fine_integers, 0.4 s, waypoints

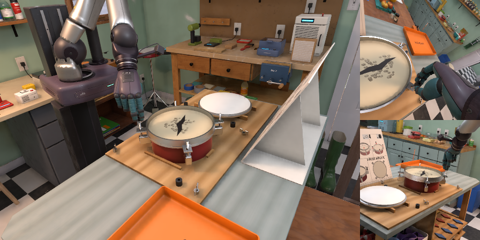R 474 8 131, 0 0 -100, 81 -58 0, 9, tips 15 36 123, 24 59 126, 6 60 125, -10 42 57, -22 41 51. Base. Camera 1024 -319 469, -64 58 -50, 69 72 -5
47396,806,13138,-27916,-14347,-7,880,1496,3579,12339,2426,5937,12552,625,5981,12459,-971,4152,5651,-2183,4112,5145,0,0,0

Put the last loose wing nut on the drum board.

47360,714,13326,-27923,-14344,14,0,1696,4580,11939,2274,5243,12330,604,5570,12304,-1073,4244,5570,-2181,4207,5063,-4,-5,0
